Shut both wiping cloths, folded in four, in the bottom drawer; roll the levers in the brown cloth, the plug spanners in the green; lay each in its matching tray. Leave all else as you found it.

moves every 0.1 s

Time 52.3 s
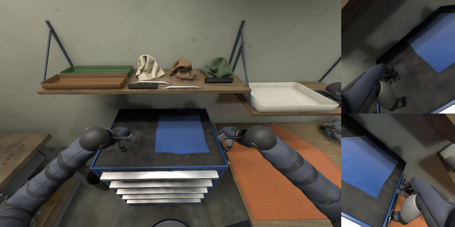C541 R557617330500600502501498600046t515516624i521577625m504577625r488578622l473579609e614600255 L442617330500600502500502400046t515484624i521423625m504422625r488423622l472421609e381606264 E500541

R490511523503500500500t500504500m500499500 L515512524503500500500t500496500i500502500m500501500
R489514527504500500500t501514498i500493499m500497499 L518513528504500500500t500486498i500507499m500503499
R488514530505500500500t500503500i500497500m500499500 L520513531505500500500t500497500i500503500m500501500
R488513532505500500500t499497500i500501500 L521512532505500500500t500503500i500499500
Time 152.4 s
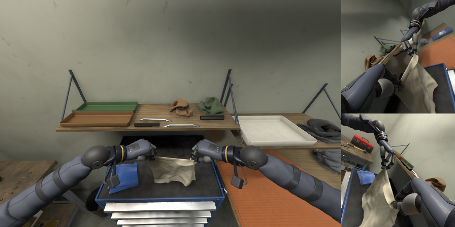C534 R520611326464590523424457549000t514539625i518551625m504546625r487547622l472548609e620590258 L474610326536590523424543451000t513455625i523453625m503445627r487453622l472451610e375601262 E500534

hold
R500503504 L500504504501500500500
R500508508501501501500 L500508509501499499500
R500513513502502502500 L500514513501498498500
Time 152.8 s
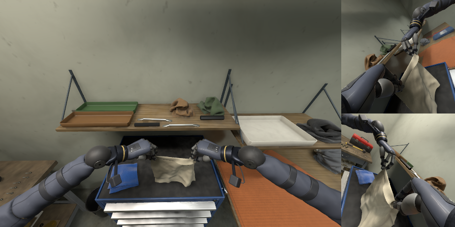C534 R520613329463590524425456549000t514539625i518551625m504546625r487547622l472548609e620591258 L474612329537590524425544451000t513455625i523453625m503445627r487453622l472451610e375601262 E500534

R501516517502503502500 L500518516502497498500
R500518520501503502500 L501521519502497498500
R499520522502503502500 L500522522502497498500
R499521523502503503500 L500523523502497497500
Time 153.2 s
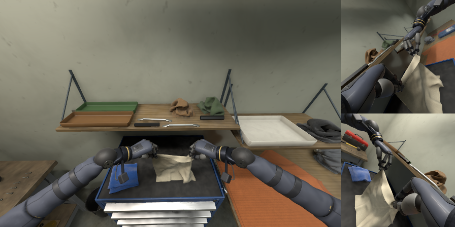C534 R520621338461588528429452551000t514539625i518551625m504546625r487547622l472548609e616596260 L475622338539588528429548449000t513455625i523453625m503445627r487453622l472451610e379606262 E500534

R500522523502503503500 L500524523502497497500
R501522522502503502500 L500523522502497498500
R501521522502503502500 L500522522502496498500
R501521523502503502500 L500521522502497498500
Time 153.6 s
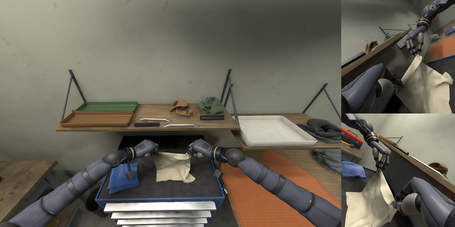C534 R520630348459586532433448553000t514539625i518551625m504546625r487547622l472548609e612601262 L475632348541586532433552447000t513455625i523453625m503445627r487453622l472451610e383610263 E500534

R501522523501503501500 L499521522501497499500
R500522523500503500500 L498521523501497500500
R499522523500503500500 L499523523500497500500
R499522523500503500500 L499523523500497500500
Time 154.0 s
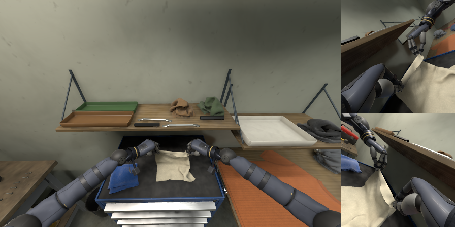C534 R520640358460585534436448556000t514539625i518551625m504546625r487547622l472548609e606605267 L475641358540585534435553445000t513455625i523453625m503445627r487453622l472451610e388612267 E500534

R500522523500503499500e487507513 L500522523500497500500
R501523523501503499500e486507513 L500521524500497500500
R501522523501503500500 L500521523500497501500
R501522524500503500500 L500521524501497501500
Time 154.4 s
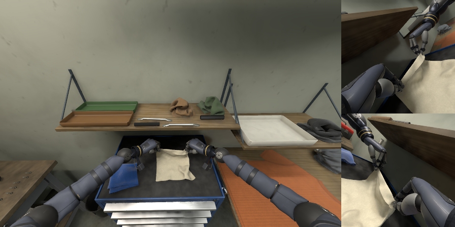C534 R520649368462585536438448558000t514539625i518551625m504546625r487547622l472548609e599608272 L475650368538585536437552442000t513455625i523453625m503444627r487453622l472451610e394613273 E500534

R501521525499503499500 L500522524500497501500
R500520525498503497500 L499521525498497502500
R499519525496502495500 L499519526496497504500
R499519526495502494500 L500518527494498506500
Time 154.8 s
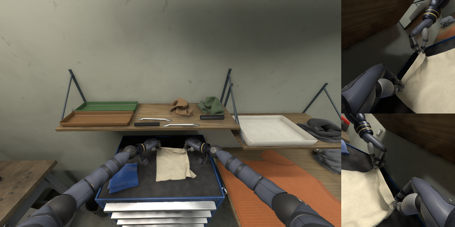C534 R520658379467589533437454563000t514539625i518551625m504546625r487547622l472548609e589611279 L475659379533588533438547438000t513455625i523453625m503444627r487453622l472451610e403614280 E500534

R499519527494502494500 L501518527494498506500
R500517525495502495500 L502517525495498506500
R500514522496502495500 L502515521496498505500
R500510517497502496500 L501511516497498504500
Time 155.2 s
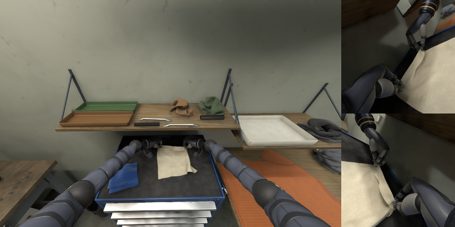C534 R520665389475593527436463568000t514539625i518551626m504546625r487547622l472548609e577609289 L475666389526593527436537433000t513455625i523453625m503445627r487453622l472451610e415611289 E500534

R499507513497501497500 L500508512497499503500
R500504507 L499504507
R500501502500501499500
L500500500
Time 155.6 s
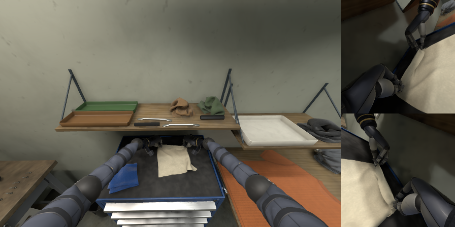C534 R520667391477594525436466569000t514539625i518551626m504546625r487547622l472548609e572607292 L475668391524594525436535432000t513455625i523453625m503445627r487453622l472451610e420609293 E500534

hold
hold
R500500500
E500508
E500528
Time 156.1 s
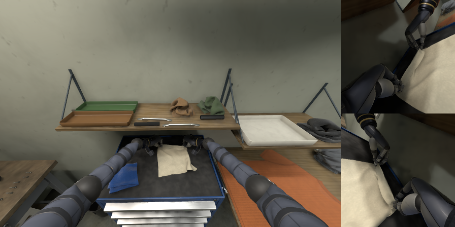C535 R520667391477594525436466569000t514539625i518551626m504546625r487547622l472548609e572607292 L475668391524594525436535432000t513455625i523453625m503445627r487453622l472451610e420609293 E500535

E500549
E500558
E500545
hold
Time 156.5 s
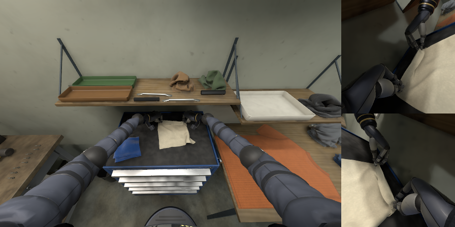C546 R520662394477594525436466569000t514539625i518551626m504546625r487547622l472548609e572603295 L475663394524594525436535432000t513455625i523453625m503445627r487453622l472451610e420604296 E500547

hold
hold
hold
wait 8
Rt503518493i502488495m500499498r500503500l499503500 Lt503482493i497507497m502507496r500497500l500497500
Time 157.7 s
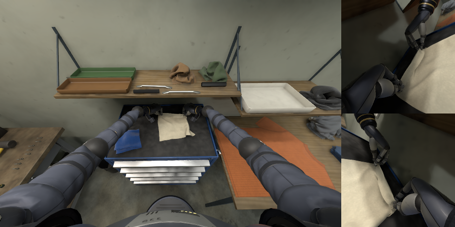C548 R520662395477594525436466569000t514539625i518551626m504546625r487547622l472549609e572602296 L475663395524594525436535432000t513455625i523453625m503444627r487453622l472451610e420604296 E500549

Rt502503497i503502499m500510500r500507500l499510501 Lt502500498i498495500m501497498r500493500l498488501
Rt501489500i503515500m500517501r500517500l500520500 Lt501517500i500484501m501489499r499482500l499482501
Rt500486500i501516500m500520501r500519500l500517500 Lt502519500i500480501m500488499r500485500l501482500
Rt500485501i500517500m500513500l501509499 Lt502518500i499488499m500490500r501491499
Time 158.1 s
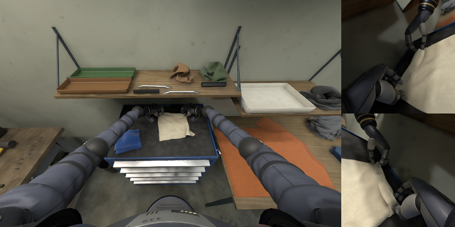C548 R520662395477594525436466569021t515529624i521565626m504565625r487566622l471567610e572602296 L475663395524594525436535432020t515470625i522437626m504434625r487436621l472432610e420604296 E500549

Rt500493501i500507500m500507500l501506499 Lt501509499i499491499r501493500l501494499
Rt500498500 Lt500503500
Ri500499500
hold
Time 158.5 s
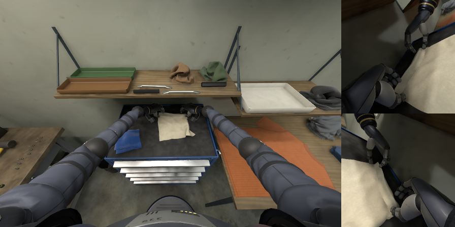C548 R520662395477594525436466569029t515525624i521569626m504569625r487569622l472572609e572602296 L475663395524594525436535432030t515476625i521431625m504431625r488431621l472428609e420604296 E500549

hold
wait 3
R501494499499500499500 L499493499499499501500
R502487497498500498500 L498486497498499502500
R504481493498499498500 L495480493497500503500
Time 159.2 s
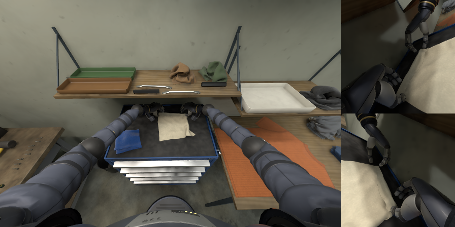C548 R521658394479595524436468570029t515525624i521569626m504569625r487569622l472572609e575601296 L474659393522595524436532431030t515476625i521431625m504431625r488431621l472428609e417603296 E500549

R506481487497498497500e525486499 L494479486496500504500e472489498
R512485481496496496500 L492483477496499504500
R517490477495495495500 L491488469495498504500
R519494474495494496500 L491492465495498504500
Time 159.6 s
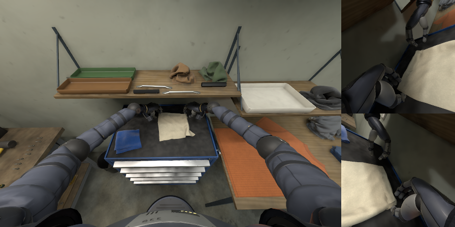C548 R526653385484597517430476567029t515525624i521569626m504569625r487569622l472572609e586596294 L470653383515597518435524428029t515476625i521431625m504431625r488431621l472428609e405600293 E500549

R519495474496494497500 L492493464496498503500
R519497472496495496500 L493496465496498503500
R518498471496495496500 L495498466495498503500
R515499471496495496500 L498500466495499503500
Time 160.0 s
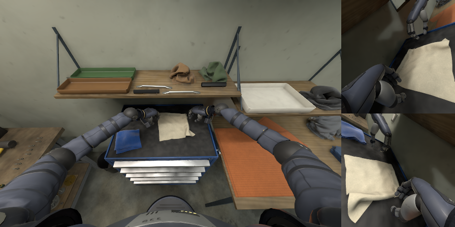C548 R535652373488599511424484563029t515525624i521569626m504569625r487569622l472572609e597593287 L467651368510599513437516424029t515476625i521431625m504431625r488431621l472428609e395601285 E500549

R512499471496495495500 L500501465494500504500
R509500469496495495500 L503502465494500505500
R508503469495495495500 L506503466495500505500
R507505471495495495500 L509504469495500504500
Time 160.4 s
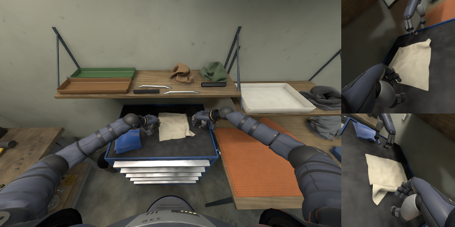C548 R539653359495600504419494558029t515525624i521569626m504569625r487569622l472572609e605591282 L469652353503600506436506423029t515476625i521431625m504431625r488431621l472428609e391602280 E500549

R506505474496496495500e512493492 L510504473495500503500
R504504479497497496500e510494493 L509504479496500503500
R502503485498498497500e506496496 L507504484
R500502491 L504502492499501501500
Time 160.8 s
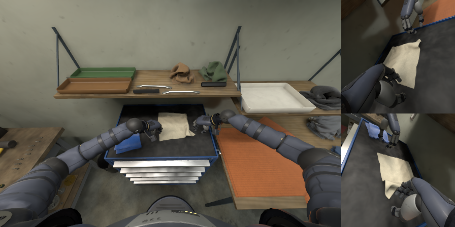C548 R540654351500600500416500555029t515525624i521569626m504569625r487569622l472572609e609588279 L472654344500600501436501423029t515476625i521431625m504431625r488431621l472428609e391604278 E500549

L501501497
L500500500499500500500
hold
hold
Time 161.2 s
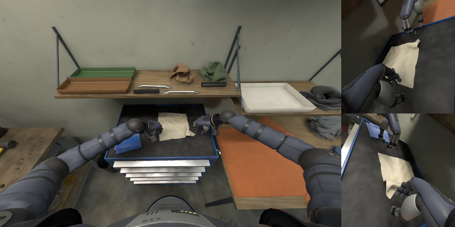C548 R540654351500600500416500554029t515525624i521569626m504569625r487569622l472572609e609588278 L472654344500600500436500423029t515476625i521431625m504431625r488431621l472428609e392604278 E500549

R495500502500497500500 L502501501
R490500504500495500500 L506501502500499500500
R485501506500493500500 L510502504
R484502506500492500500 L512503506500499500500
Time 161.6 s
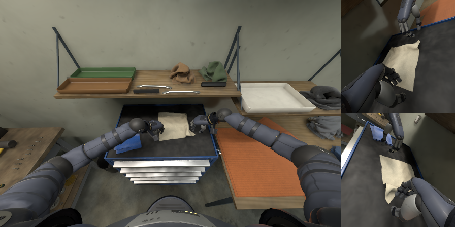C548 R535654353500600500412500547029t515525624i521569626m504569625r487569622l472572609e606589282 L475654345500600500436500423029t515476625i521431625m504431625r488431621l472428609e394605279 E500549

R483503506500491501500 L513505506500498500500e512503507
R484504506500489501500 L513507506500497500500
R487506505500489500500 L511510504500497500500
R490508503500490500500 L508514502500498500500
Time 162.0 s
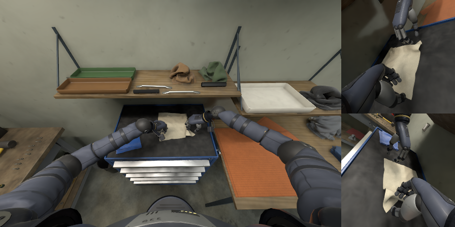C548 R529657355500600500406500533029t515525624i521569626m504569625r487569622l472572609e599592287 L480658347500600500439499420029t515476625i521431625m504431625r488431621l472428609e399608281 E500549

R494512502500492500500 L504515501
R498515501500495500500 L501514500
R500516500500497500500 L500511500
R501513500 L500508499
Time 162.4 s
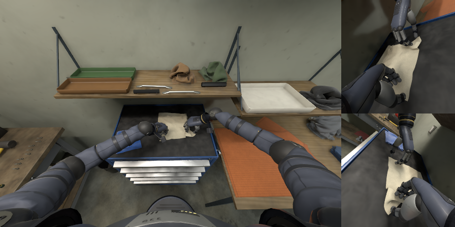C548 R528663355500600500403500526029t515525624i521569626m504569625r487569622l472572609e595595288 L481664347499600500440500420029t515476625i521431625m504431625r488431621l472428609e402610281 E500549

R500507500 L501504499
R500502500
L500500500
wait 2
R500502500 L500501500
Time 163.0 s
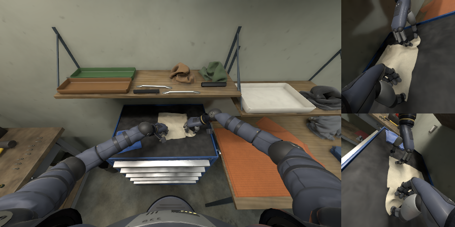C548 R528664355500600500404500526029t515525624i521569626m504569625r487569622l472572609e594595288 L481665347500600500440500420029t515476625i521431625m504431625r488431621l472428609e402610280 E500549

R500503500 L500502500
R500503500 L500503500
R500502500 L500503500
R500503500 L500503500
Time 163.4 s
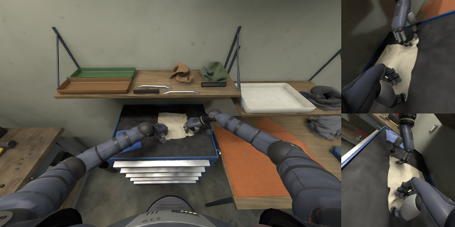C548 R528665355500600500404500526029t515525624i521569626m504569625r487569622l472572609e594596288 L481665347500600500440500420029t515476625i521431625m504431625r488431621l472428609e402610280 E500549

R500503500 L499503500
R500503499 L499503500
R500503500 L499503500500499500500
R500503500
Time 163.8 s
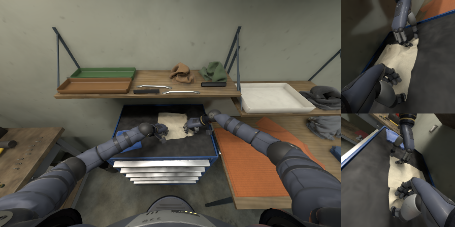C548 R528666356499600500404499526029t515525624i521569626m504569625r487569622l472572609e593596289 L481666348500600500440500420029t515475625i521431625m504431625r488431621l472428609e403611280 E500549

L500504500t500500499
R501504500
hold
L499503500
Lt501497500i500501500m500501500r500505500l500506500
Lt501492499i500503499m500502499
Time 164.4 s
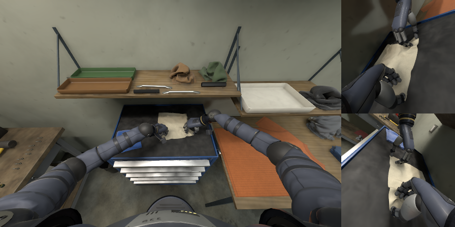C548 R528666356499600500404499526029t515525624i521569626m504569625r487569622l472572609e593596289 L481666348500600500440500420029t515475624i521431625m504431625r488432622l472429610e403611280 E500549

Lt501488498i500506499m500503499
Lt501489498m500503499r500502500
Lt500496499r500502500l501502500
Rt500505500i500494500m500496500r500495500l500495500 Lt500499500i500502500m500502500r500503500l501503500
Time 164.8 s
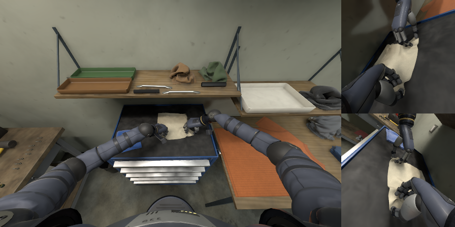C548 R528666356500600500404499526029t515525624i521569626m504569625r487569622l472572609e593596289 L481666348500600500440500420013t516464622i521437624m504434624r488437622l472434610e403611280 E500549

L500503501m500502500
R500503500i500494500m500495500r500495500l500495500 Lt500499500i500502500
Rt500504500i500494500m500496500r500495500l500496500 L499503500t500498500m500502500r500502500l500501500
Rt500504500i500494500m500496500r500495500l500495500 Li500502500l500502500
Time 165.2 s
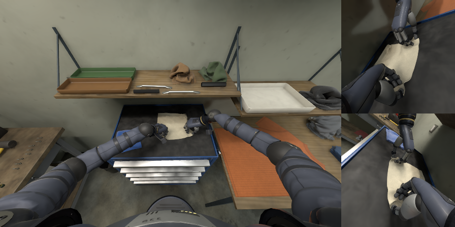C548 R528666356500600500404500526018t515529624i521562626m504563625r487563622l472566609e593596289 L481666348500600500440500420011t516463622i521439624m504437624r488439622l473437610e403611280 E500549

Rt500504500i500494499m500496500r500495500 Lm500502500
Rt500504500i500493499m500496500r500495500l500496500 L499504500t500498500r500501500
Rt500505500i500494500m500496500r500495500l500496500 Li500501500r500502500l500501500
Rt500505500m500495500r500494500l500496500 Li500502500m500501500l500501500
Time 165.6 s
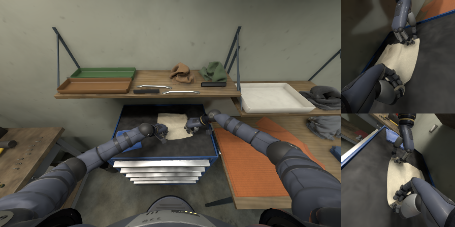C548 R528666356500600500404500526009t515533625i521554626m504559625r487557622l472560609e593596289 L481667348500600500440500420007t516461622i521440624m504438624r488441622l473439609e403611280 E500549

Rt500506500i500494499m500495500r500494500l500496500 Lm500502500l500502500
R501504500t500506499i500493498m500495500r500494500l500496500 Lt500499499r500501500
Rt500503499m500495500r500494500l500496500
R501504500m500494500l501495500 Lt500498500i500501500r500501500
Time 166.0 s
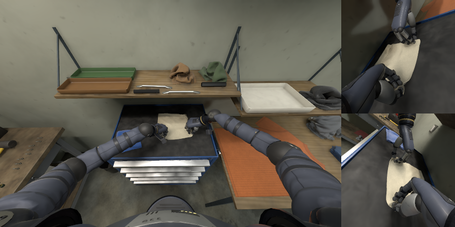C548 R528666356500600500404499526004t515534625i522551626m504555626r487549622l472555609e593596289 L481667348500600500440501420004t516460621i521442624m504440624r488443622l473441609e403611280 E500549

Rt500504499i499499499m500498499l501495500 Lt500499500
Rt500509498i499497499l500495500
R502504499t501514496i499495498m501498498l500497500 Lt500499500i500502500m500501500r500501500l500501500
Rt501515496i499493498
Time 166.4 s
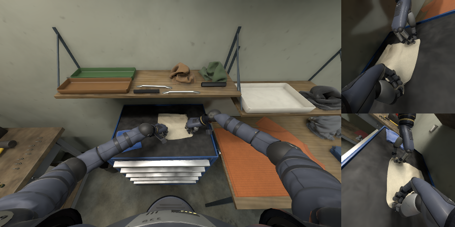C548 R528666356500600500404499526003t515535625i521552626m504554625r487547622l472549609e593596289 L481667348500600500440501420003t516459622i521442624m504441624r488443622l473441609e403611280 E500549

hold
Rm500497499 Lt500499500m500501500r500501500l500501500
R501503500m500497499
Ri499492497m500496499
Lt500499500i499502500l500501500
hold
Lt500498500m500501501r500501500
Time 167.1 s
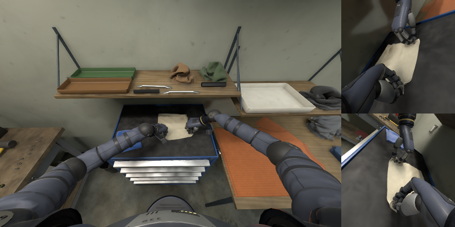C548 R528666356499600500404499526000t515538625i521552626m504553625r487547622l472549609e593596289 L482666348500600500440501420001t516459622i521443624m504442624r488445622l473443609e403611280 E500549

hold
R501499498500502500500t502518494i499488496m500495498 L497500500500501500500t501491497i500506498m500503499r500501500l500501500
R501493496500504501500t502522491i499486494m500494497 L496494499501501500500t501487494i500509497m500505498r500501500
R501484493501505503500t503522491i499485494m500494497 L496484499502502499500t501487494r500501500l500502500
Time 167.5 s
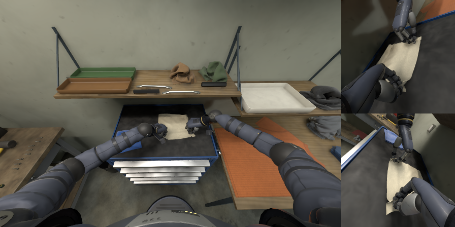C548 R528664354498600500405498530000t514539624i521553626m504552625r487547622l472549609e595596287 L481665347501600501439502420000t516456621i521443625m504445623r488446622l472444609e402610279 E500549

R500476490502507504500t503522491 L496475497503503497500r500501500
R500471487502509505500 L495470496504504497500r500501500
R499468486502509506500m501494497 L495468495505504496500t502489496i499511496
R499467485502509506500 L495466494505505495500
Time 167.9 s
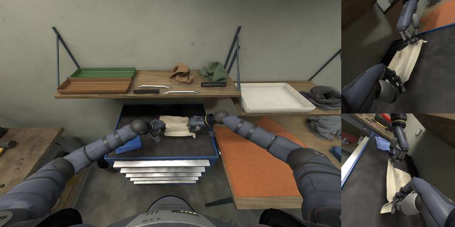C548 R528651349491599505410490541000t514540624i521553626m504552625r487547622l472549609e604593281 L479652346507599508435510424000t515455621i521442625m504447623r488447622l472445609e395607278 E500549

R499468485503508506500 L495467492505505495500m501501500r500501500
R498468486503507506500 L496467491505505495500i499512496m501502500l500501500
R498469486503507506500 L497467489505505495500t502489495
R498468485503507506500 L497466488505506495500i499513496m500502500r500501500
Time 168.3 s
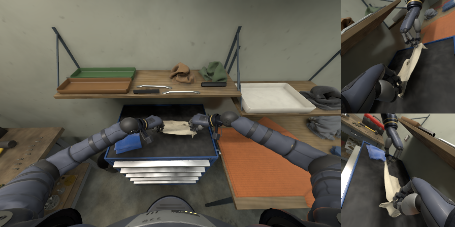C548 R527637343483598511416480551000t514540624i521553626m504552625r487547622l472549609e612588273 L478637342515598515431521431000t515455621i521442625m505448623r488448622l472446609e387602275 E500549

R498467485504507507500 L496466489505506495500t502488495l500501500
R498468486503506506500 L497467490504505495500r500501500
R498467488503505505500 L498466491503504496500i499513495m500502499r500501500l500501500
R498466490502504504500 L499466492503503497500
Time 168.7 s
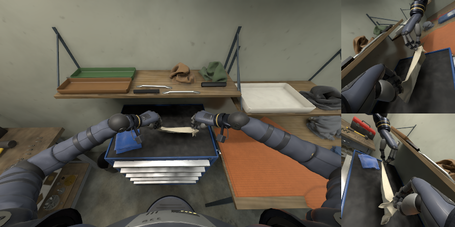C548 R526623338476595518423470556000t514540624i521553626m504552625r487547622l472549609e618584267 L477622338522596520428530438000t515454621i521442626m504449623r488449622l472447609e380596274 E500549

R499465492502502504500e509485495 L499466493502502497500t502488495
R500465493502501503500 L500466493502502497500m500501500
R501464493502502503500 L500465494502502497500
R501466493502502503500 L500466494502502497500r500501500
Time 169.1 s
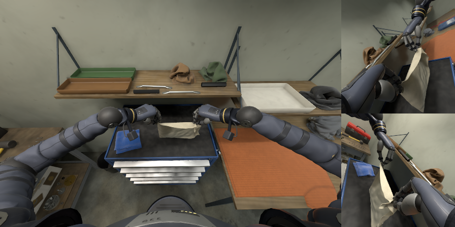C548 R526607334472594522426465558000t514540624i521553626m504552625r487547622l472549609e622578265 L477607335527594522427535441000t515454621i522442626m504449623r488449622l472447609e377591275 E500549

R501469495502501502500 L500469495502502498500t502488495l500501500
R501474497501501502500 L500474496501501498500i499514495
R501480499501501502500 L501480498501501498500
R500488499 L501488499m500502499
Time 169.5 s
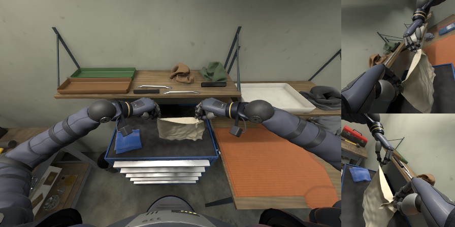C548 R526597333470592524428462558000t514540624i521553626m504552625r487547622l472549609e623574264 L477597334530592524427538443000t515454622i522443626m504449623r488450622l472448609e376587277 E500549

R500495500 Lt502487494
L500499500
hold
hold
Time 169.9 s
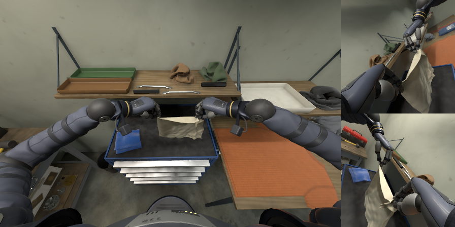C548 R526596333470592524428462558000t514540624i521553626m504552625r487547622l472549609e624574264 L477596334530592524427538443000t515454622i522443626m504450623r488450622l472448609e376587277 E500549

hold
hold
hold
hold
